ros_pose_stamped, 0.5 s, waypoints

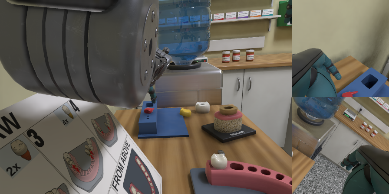R 590 -160 345, 0 0 -100, 100 0 0, 96, tips 15 -12 123, 21 106 124, 4 106 125, -13 107 122. L 647 301 111, 53 -23 -82, -40 -92 0, 32, tips 15 -14 124, 15 -79 126, 6 -44 74, -10 -40 66. Base. Camera -13 237 323, 95 9 -29, 7 -99 -8
right_pose: {position: {x: 0.5902, y: -0.1595, z: 0.3446}, orientation: {x: -0.707, y: -0.707, z: 0.000, w: 0.000}}
right_gripper: {position: 0.0960}
right_thumb: {thumb_x: 0.0149, thumb_y: -0.0120, thumb_z: 0.1231}
right_index: {index_x: 0.0211, index_y: 0.1056, index_z: 0.1242}
right_middle: {middle_x: 0.0039, middle_y: 0.1063, middle_z: 0.1253}
right_ring: {ring_x: -0.0126, ring_y: 0.1067, ring_z: 0.1216}
left_pose: {position: {x: 0.6467, y: 0.3010, z: 0.1114}, orientation: {x: 0.934, y: -0.195, z: 0.294, w: 0.062}}
left_gripper: {position: 0.0322}
left_thumb: {thumb_x: 0.0151, thumb_y: -0.0141, thumb_z: 0.1241}
left_index: {index_x: 0.0149, index_y: -0.0791, index_z: 0.1256}
left_middle: {middle_x: 0.0061, middle_y: -0.0435, middle_z: 0.0743}
left_ring: {ring_x: -0.0098, ring_y: -0.0399, ring_z: 0.0665}
base: {forward: 0.0000, left: 0.0000, turn_left: 0.000}

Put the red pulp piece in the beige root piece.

right_pose: {position: {x: 0.5900, y: -0.1596, z: 0.3443}, orientation: {x: -0.707, y: -0.707, z: 0.000, w: 0.000}}
left_pose: {position: {x: 0.6598, y: 0.2945, z: 0.0644}, orientation: {x: 0.934, y: -0.195, z: 0.294, w: 0.062}}
left_gripper: {position: 0.0323}
left_thumb: {thumb_x: 0.0147, thumb_y: -0.0132, thumb_z: 0.1237}
left_index: {index_x: 0.0149, index_y: -0.0793, index_z: 0.1257}
left_middle: {middle_x: 0.0063, middle_y: -0.0435, middle_z: 0.0749}
left_ring: {ring_x: -0.0098, ring_y: -0.0399, ring_z: 0.0667}
